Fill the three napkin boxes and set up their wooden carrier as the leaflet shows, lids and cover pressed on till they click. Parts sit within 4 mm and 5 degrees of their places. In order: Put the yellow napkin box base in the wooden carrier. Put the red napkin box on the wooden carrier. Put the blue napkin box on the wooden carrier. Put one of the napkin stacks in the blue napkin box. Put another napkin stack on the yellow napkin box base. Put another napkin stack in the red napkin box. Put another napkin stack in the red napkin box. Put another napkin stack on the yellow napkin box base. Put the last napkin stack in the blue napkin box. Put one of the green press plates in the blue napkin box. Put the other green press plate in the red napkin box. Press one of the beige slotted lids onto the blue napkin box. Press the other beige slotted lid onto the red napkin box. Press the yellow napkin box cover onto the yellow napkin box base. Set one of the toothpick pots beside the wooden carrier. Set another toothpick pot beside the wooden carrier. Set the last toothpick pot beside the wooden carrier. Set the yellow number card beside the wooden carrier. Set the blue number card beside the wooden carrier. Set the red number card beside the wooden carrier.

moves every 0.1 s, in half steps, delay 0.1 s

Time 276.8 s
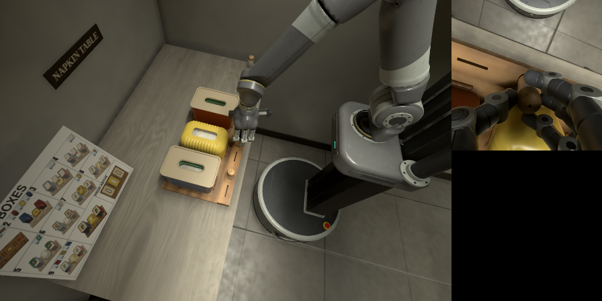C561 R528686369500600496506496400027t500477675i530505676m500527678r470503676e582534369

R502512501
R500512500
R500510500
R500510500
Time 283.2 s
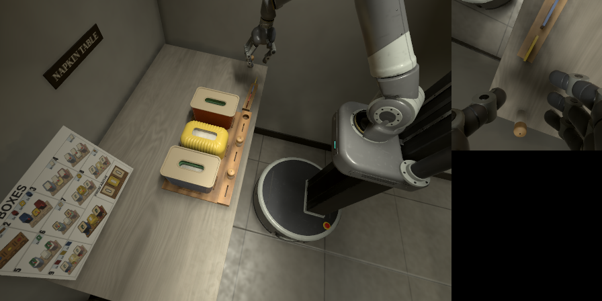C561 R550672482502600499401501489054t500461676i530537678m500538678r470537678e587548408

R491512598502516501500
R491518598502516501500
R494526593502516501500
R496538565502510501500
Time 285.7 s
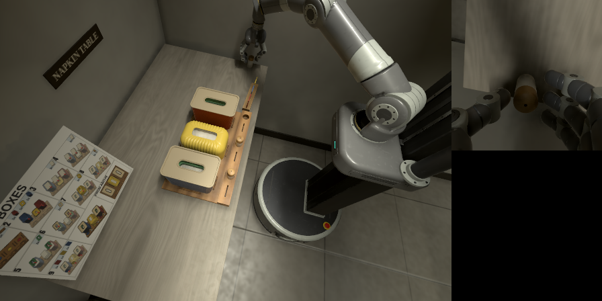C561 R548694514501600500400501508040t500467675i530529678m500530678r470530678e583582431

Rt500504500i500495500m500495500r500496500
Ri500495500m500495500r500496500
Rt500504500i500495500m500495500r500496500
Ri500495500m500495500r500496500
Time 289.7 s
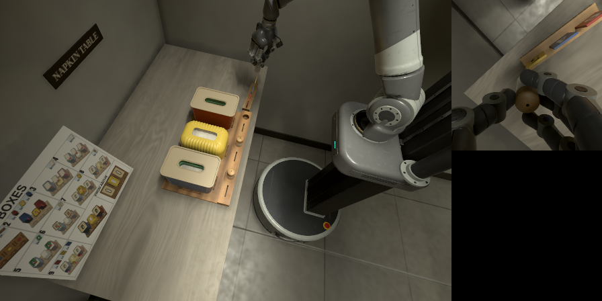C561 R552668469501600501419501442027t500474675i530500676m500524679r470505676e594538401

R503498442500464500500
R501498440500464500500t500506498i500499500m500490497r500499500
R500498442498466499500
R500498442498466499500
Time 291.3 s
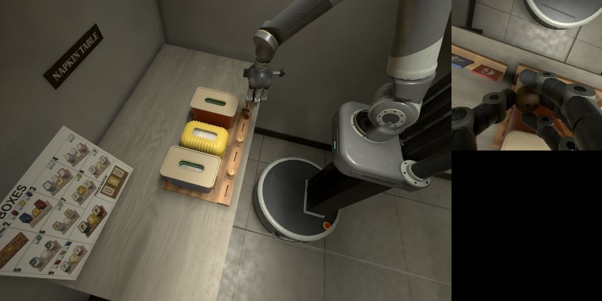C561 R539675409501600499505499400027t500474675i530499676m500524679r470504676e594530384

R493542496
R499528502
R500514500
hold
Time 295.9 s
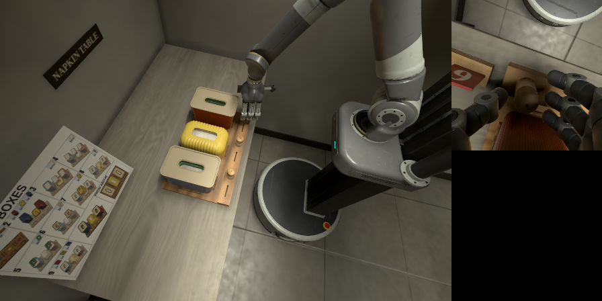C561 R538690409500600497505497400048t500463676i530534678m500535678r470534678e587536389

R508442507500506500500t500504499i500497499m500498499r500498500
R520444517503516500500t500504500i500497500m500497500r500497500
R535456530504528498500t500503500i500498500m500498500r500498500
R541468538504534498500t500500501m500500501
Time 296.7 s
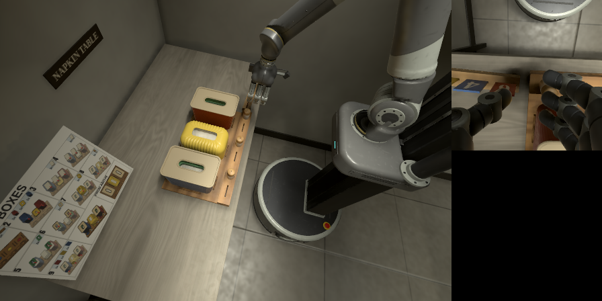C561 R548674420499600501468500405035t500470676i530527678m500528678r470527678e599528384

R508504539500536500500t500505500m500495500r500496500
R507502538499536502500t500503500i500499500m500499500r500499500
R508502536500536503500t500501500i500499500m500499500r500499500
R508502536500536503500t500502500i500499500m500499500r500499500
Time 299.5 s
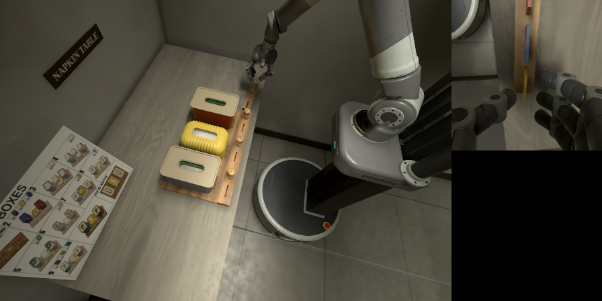C561 R551685465493600502405492531025t500475676i530522678m500523678r470523678e586544401

R500528500t500505499i500498500m500498500r500498500
R500528500t500501500i500499500m500499500r500499500
R501522498t500504499i500498500m500498500r500498500
R500512500t500501500i500499500m500499500r500499500
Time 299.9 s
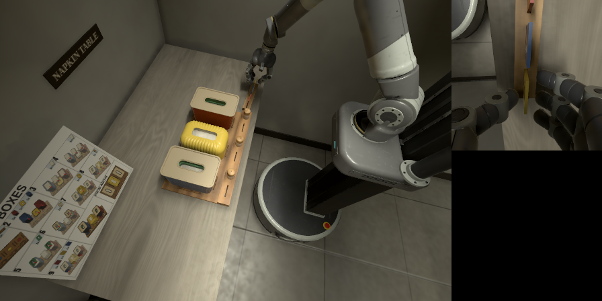C561 R551692465493600502405492531021t500477675i530521678m500521678r470521678e584547404

R500504500t500504499i500498499m500498499r500498499
Rt500501500i500499500m500499500r500499500
Rt500503499i500498499m500498499r500498499
Rt500498501i500501501m500501501r500501501
Rt500502501i500497501m500497501r500497501
Rt500503501m500496501
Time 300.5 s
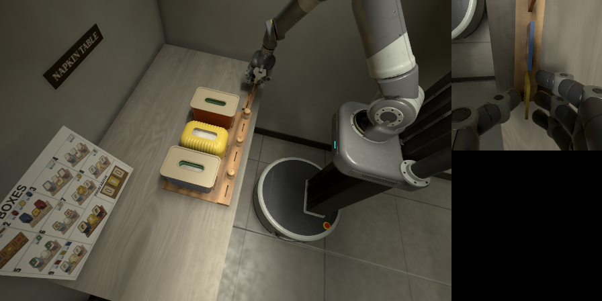C561 R551693465493600502405492531017t500480675i530519678m500520678r470520678e584547404

Ri500495500m500495500r500495500
Rt500505500i500494500m500494500r500494500
Rt500505500i500494500m500494500r500494500
Rt500505500i500494500m500494500r500494500
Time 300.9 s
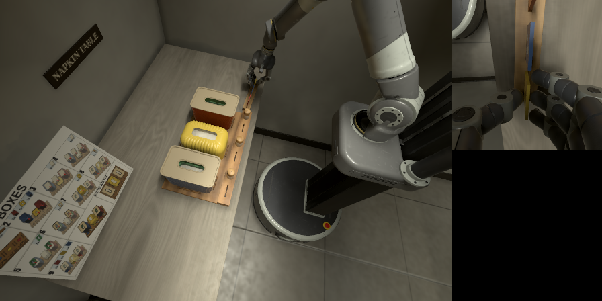C561 R551693465493600502405492531005t500485676i530512679m500513679r470513679e584547404

Rt500505500i500494499m500494499r500494499
Rt500501499i500499499m500498499r500499499
Rt500504498i500499499m500497499r500499499
Rt500508496i500497498m500496497r500497498
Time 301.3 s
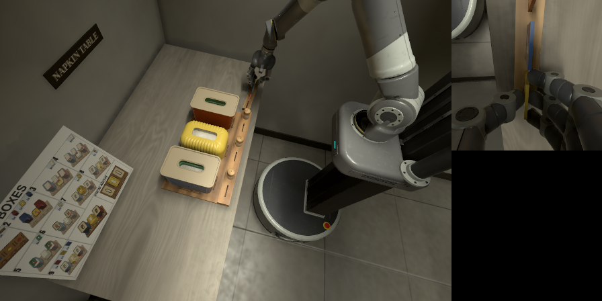C561 R551693465493600502405492531001t500486676i530509678m500511679r470510678e584547404

Rt500509496i500496498m500495497r500496498
hold
Ri500496499m500494498
hold
hold
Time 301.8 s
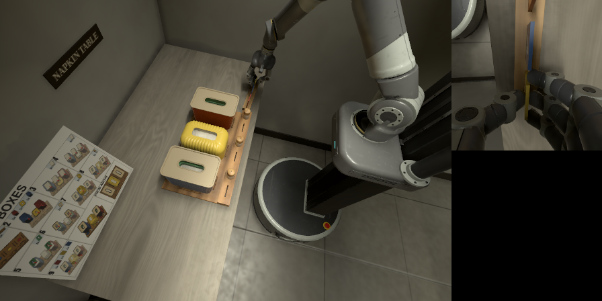C561 R551693465493600502405492531000t500488675i530509678m500510678r470509677e584547404

R500494500
R500488500
R501482498
R501478498
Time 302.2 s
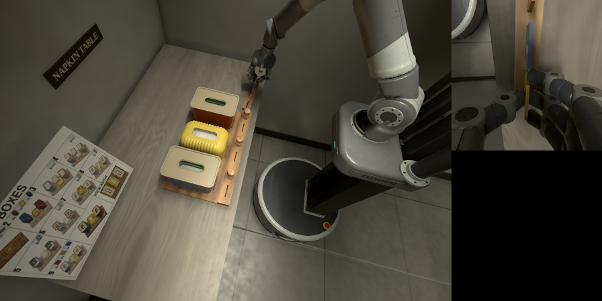C561 R551690465492600502405492531000t500487675i530509678m500510678r470509677e585546403

R500476500
R500478500
R500482500
R500486500
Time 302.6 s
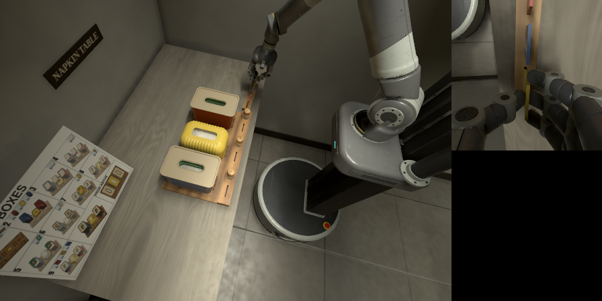C561 R551686465492600502405492531000t500487675i530509678m500510678r470509677e586543401

hold
hold
hold
R500482497
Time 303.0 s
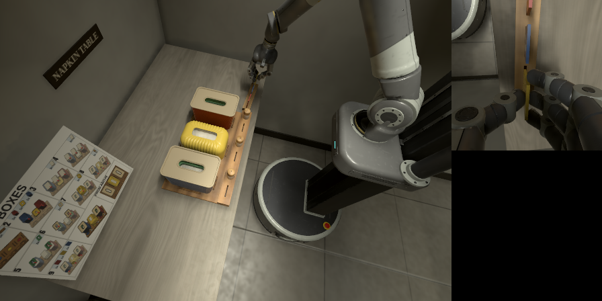C561 R551685465493600502405492531000t500487675i530509678m500510678r470509677e586543401

R501464496
R502444489
R503436479
R501446450500496500500
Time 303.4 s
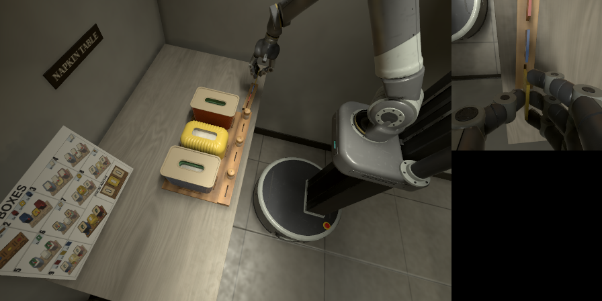C561 R551674462492600503405492531000t500487675i530509678m500510678r470509677e591536395

R499464422500494503500
R495476408499494504500
R495484405499494504500
R491490407500494503500
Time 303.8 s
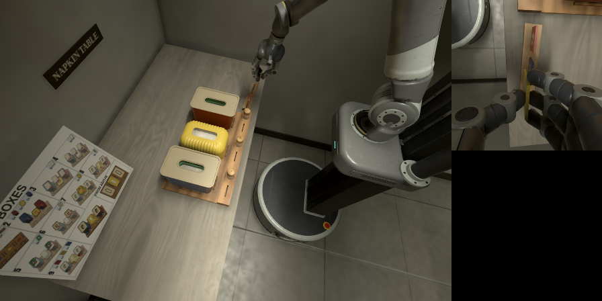C561 R551668446489599503404489527000t500488675i530509678m500510678r470509677e597529386

R486492406499496502500
R481494406
R478498407
R476500408
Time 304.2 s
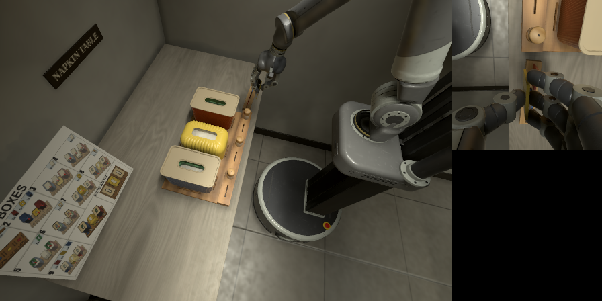C561 R547666422488599502404488525000t500488675i530509678m500510678r470509677e603523373

R475500407r500498500
R475500407
R475500407
R474500408
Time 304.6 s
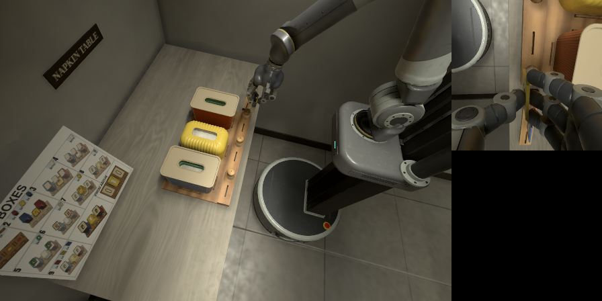C561 R541666401488599502404488525000t500488675i530508678m500510678r470510678e605521365

R474500408e502496462
R475500407499498502500
R475500407
R475500410
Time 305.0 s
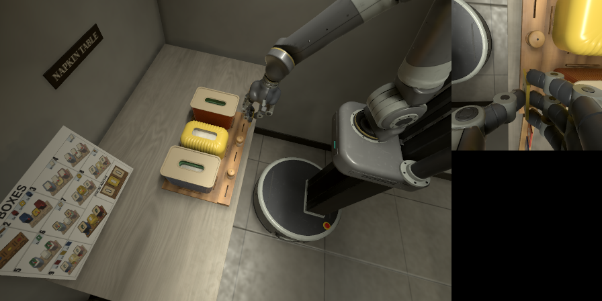C561 R536666380488599502404488524000t500488675i530508678m500510678r470510678e606521357

R474502411
R468510412
R463520418
R458538429
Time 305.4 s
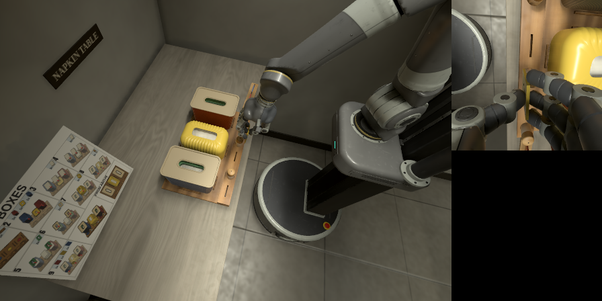C561 R529669361488599502404488524000t500488675i530508678m500510678r470510678e601523350

R459552443
R469558468r500496499
R486556488
R496542502
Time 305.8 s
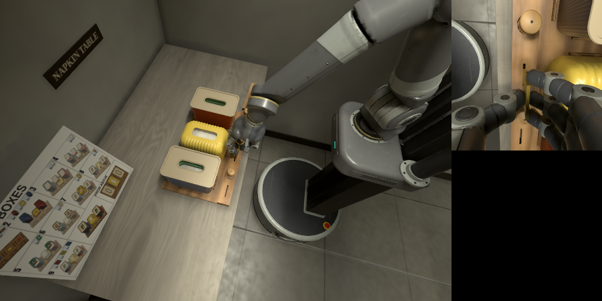C561 R522681352488599502404488524000t500488675i530508678m500510678r470509678e588530345

R499528504
hold
R500504500
hold
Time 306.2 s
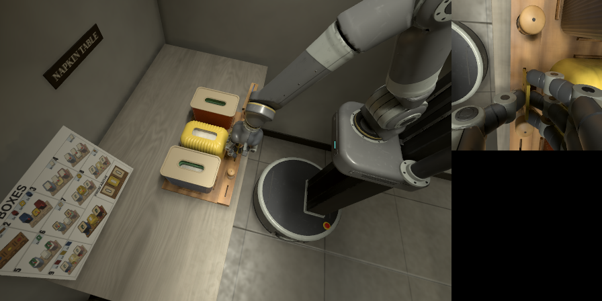C561 R522685353488599502404488524000t500488675i530508678m500510678r470509678e585531345

hold
hold
R500500503503502500500
R497500503504504498500
R497502500
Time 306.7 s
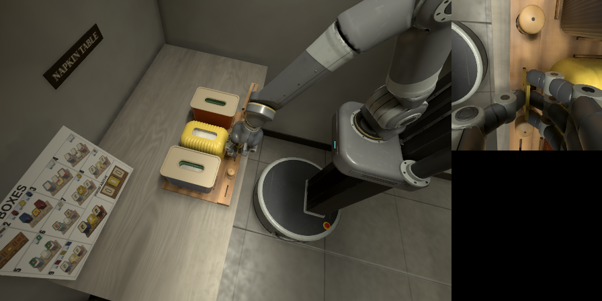C561 R522685353488599503404488525000t500488675i530508678m500510678r470509678e585532344

R500504500
R502506501
R500506500
R500508500
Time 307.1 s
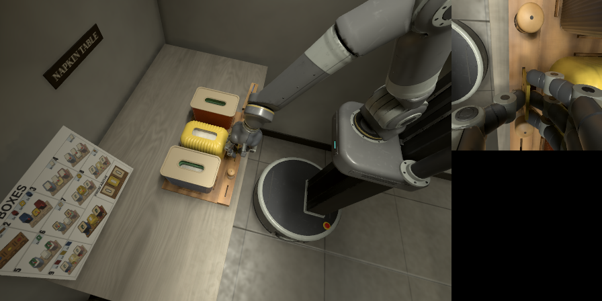C561 R522686353489599504404488526000t500488675i530508678m500510678r470509678e584533343

R500510500500500503500
R500510500
R502510501502500504500
R500510500500500506500
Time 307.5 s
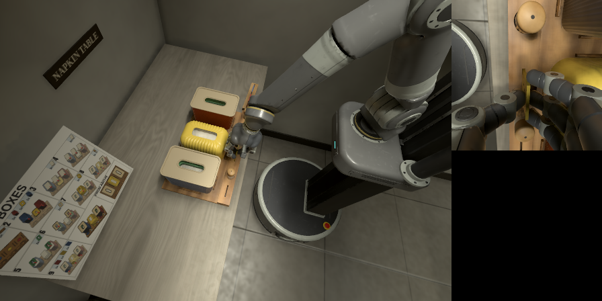C561 R521688353487599504404486526000t500488675i530508678m500510678r470509678e582534343

R500510500500500506500
R500510500502500504500
R500510500502500504500
R500508500
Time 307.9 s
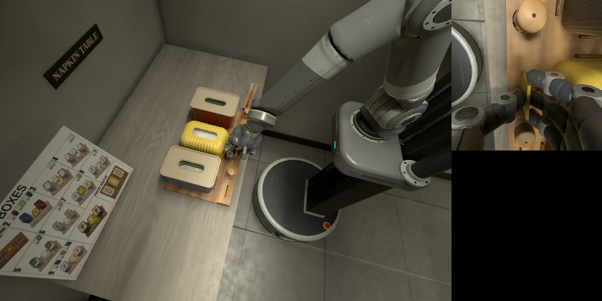C561 R521691353483598505405483526000t500488675i530508678m500510678r470509678e581534343

R502506501
R500500500
hold
R499500502
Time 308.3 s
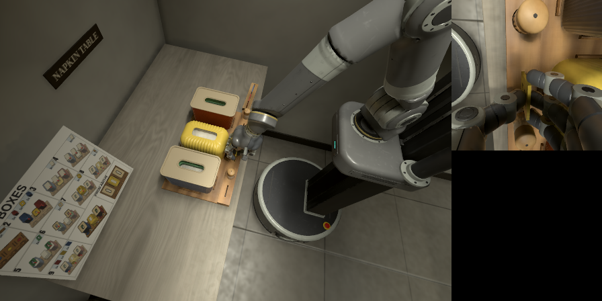C561 R521691353483598505405482526000t500488675i530508678m500510678r470509678e581534343

hold
hold
hold
Rt500504499i500499500m500497499r500498499
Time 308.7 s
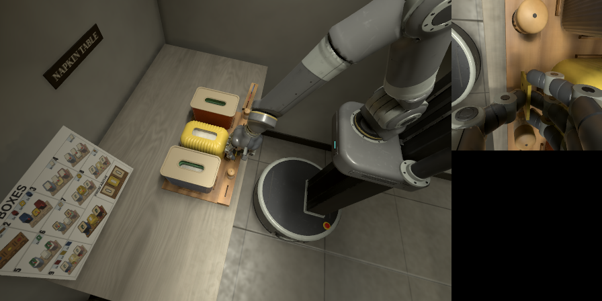C561 R521691353483598505405482525000t500487675i530509678m500511678r470510679e581534343

Rt500501500i500499500m500499500r500499500
Rt500499500i500501500m500501500r500501500
Rt500497500i500503500m500503500r500503500
Rt500496500i500504500m500504500r500504500
Rt500494500i500508500m500506500r500508500
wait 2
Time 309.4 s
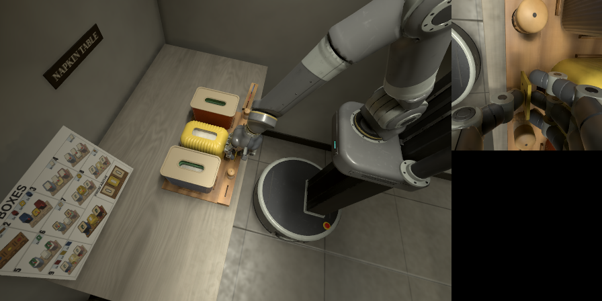C561 R521691353483598505405482526010t500483675i530515678m500516678r470516678e581534343

hold
hold
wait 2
R503484500
R504466501t500497501i500503500m500503500r500502500
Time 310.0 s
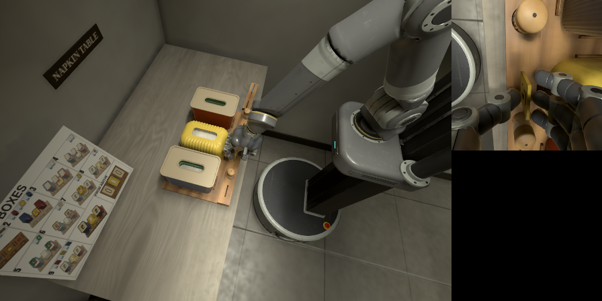C561 R521691353483598505405482525014t500480675i530518678m500518678r470519679e583534343

R511448509
R518442519i500502500
R531450540500500497500
R543460564t500498500i500501500m500501500r500501500
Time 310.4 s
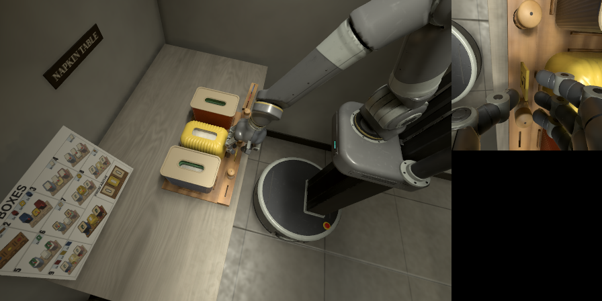C561 R524679356482598505405482525019t500478676i530520678m500521678r470520679e594526346

R545472576498500496500
R543480582498500496500
R533490587
R526498589501502496500
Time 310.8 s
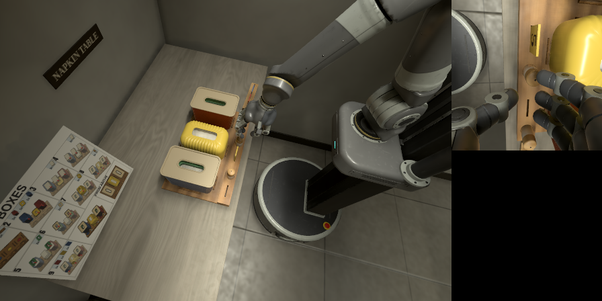C561 R534673373484599504405484525022t500477676i530521678m500521678r470521679e601522356

R522502591501504496500
R522502591500504497500
R525502590500502497500
R526502592500502497500
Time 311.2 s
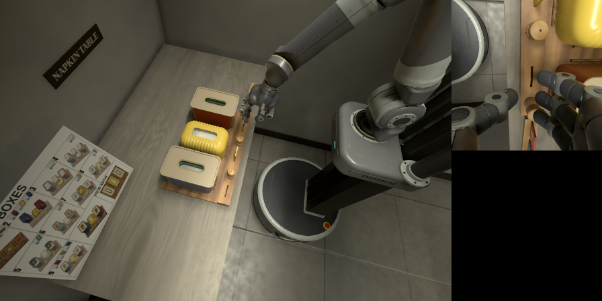C561 R539674394487599504405486527022t500476676i530521678m500521679r470521679e601523365

R525500593500504497500
R525500593500504497500
R524502592
R521504592501502498500
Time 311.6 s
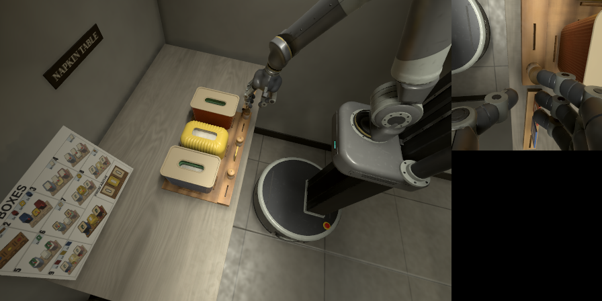C561 R545674414488599503405488530022t500476676i530521678m500521679r470521679e600525375

R514508594
R505512595501502498500
R498518594e469530548
R493522587
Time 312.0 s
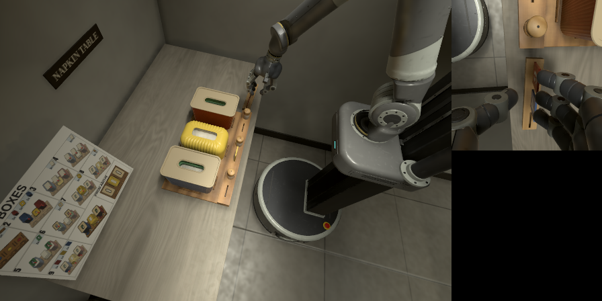C561 R547676435490599503405489531022t500476676i530521678m500521679r470521679e595530386

R491528566
R495534543
R496532520
R498524506
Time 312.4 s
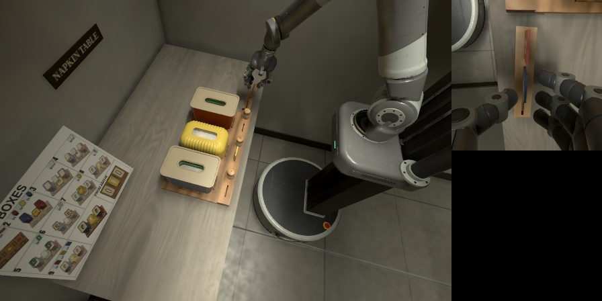C561 R546683448490599503405489531022t500476676i530521678m500521679r470521679e590537394

R500512500
hold
R500500500
hold
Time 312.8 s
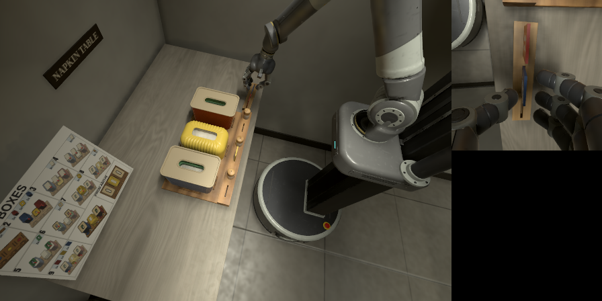C561 R546685449490599504405489531022t500476676i530521678m500521679r470521679e589538395

R500502500t500501500i500499500m500499500r500498500
R500510500t500502500i500498500m500498500
R500520500
R500526500
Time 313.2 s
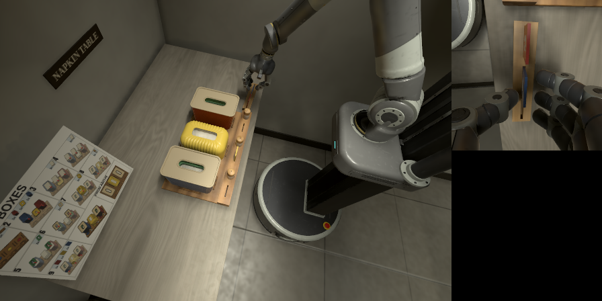C561 R545688449490599504405489531019t500478676i530520678m500520678r470519679e588539396

R500528500
R500522500
R500512500
R498506499
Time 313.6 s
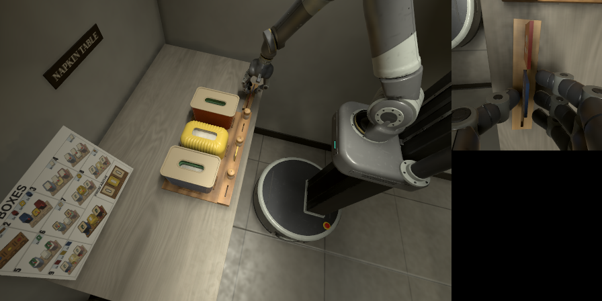C561 R545692449490599504405489531018t500478676i530519678m500520678r470519679e587541399

hold
hold
hold
Rt500505500i500495500m500495500r500494500
Rm500494500
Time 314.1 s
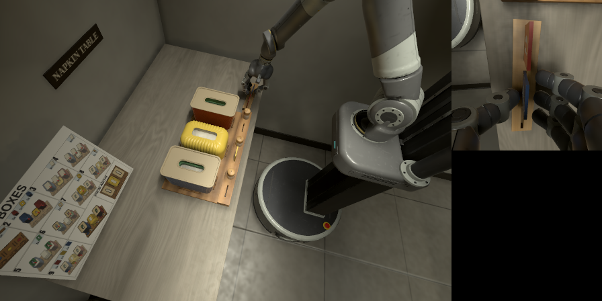C561 R545693449490599504406489531016t500479676i530518678m500519679r470518679e587542399

Rt500506500i500494500m500494500r500493500
Rt500505500i500494500m500494500r500493500
Rt500505500i500494500m500494500r500493500
Rt500505500i500494500m500494500
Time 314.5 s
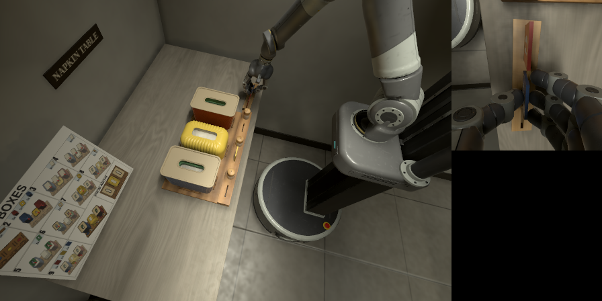C561 R545693449489599504405489531003t500485676i530511678m500511679r470509679e587542399

Rt500501499i500499499m500498499r500498499
Rt500504498i500499499m500497498r500497498
Rt500508496i500497498m500496497r500495497
Rt500510496i500496498m500495498r500495498
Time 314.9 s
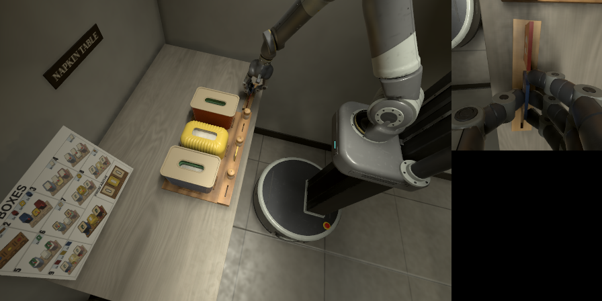C561 R545693449490599504405489531000t500486676i530509678m500510678r470508678e587542399

Ri500496498
R500498500m500495498
R500488500r500495498
R501474498t500506498i500498500m500496499r500497499
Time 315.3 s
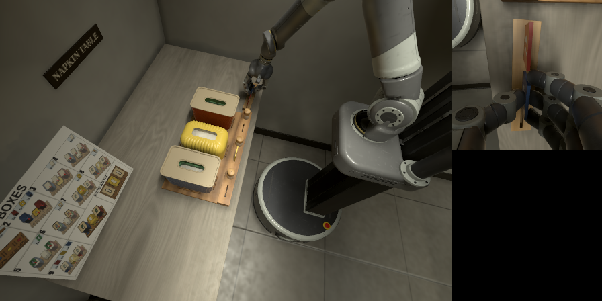C561 R545692449489599504405489531000t500487676i530509677m500510678r470508678e587541399

R501460498
R504448498i500497499
R508436494m500496498
R509426484
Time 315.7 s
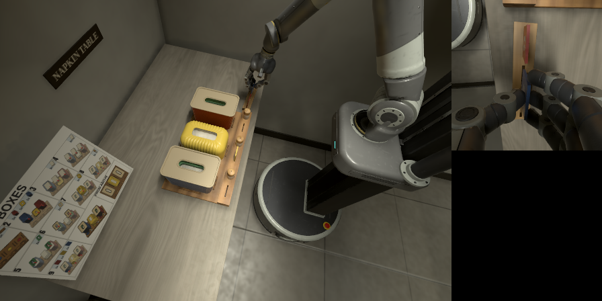C561 R546680448489599504406488531000t500487676i530509678m500510678r470508678e592535392

R508436457500498503500t500508497i500496498m500495498r500496498
R506452431500496506500t500508496
R502468415502496507500t500509496i500496498m500494498r500495498
R499480406503494508500
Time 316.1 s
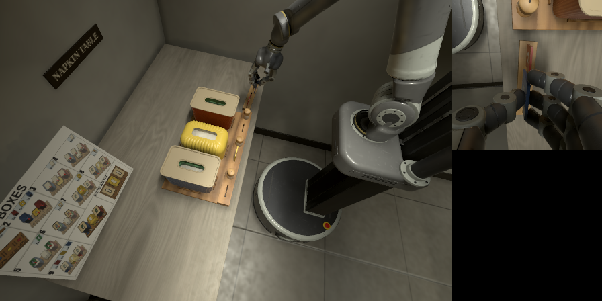C561 R547669434485599505405484528000t500487676i530509678m500510678r470508678e602525381

R496488404502494507500t500506498i500497499m500496499r500497499
R493490407500496506500m500496498
R486492409499498504500
R482496408
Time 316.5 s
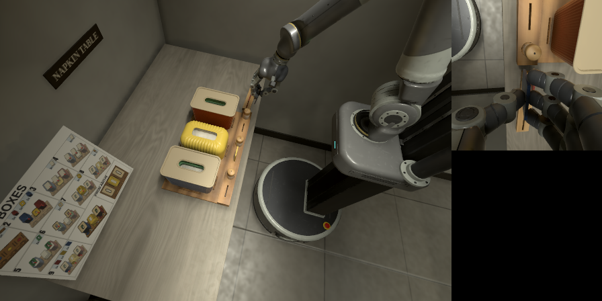C561 R546666413480598506406479525000t500487676i530509678m500510678r470508678e610521371

R476500408
R474500408
R475498407
R476498405
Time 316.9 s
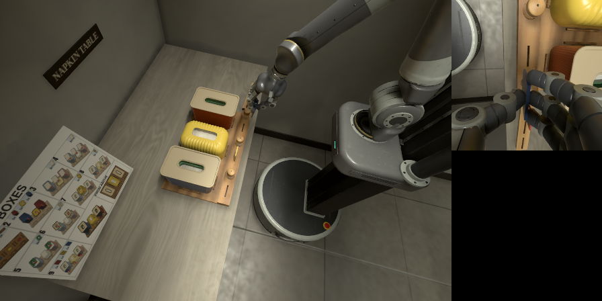C561 R540666393480598506406479525000t500487676i530509678m500510678r470508678e611519363

R475500407
R475500410
R476500408
R478498407
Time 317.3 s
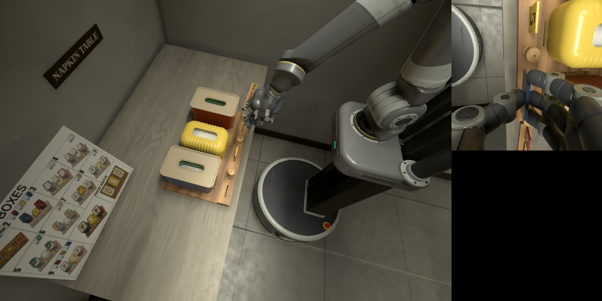C561 R535666372480598506406479525000t500487676i530509678m500510678r470508678e610519356

R476500408
R475500410t500506497
R478500409
R476500408
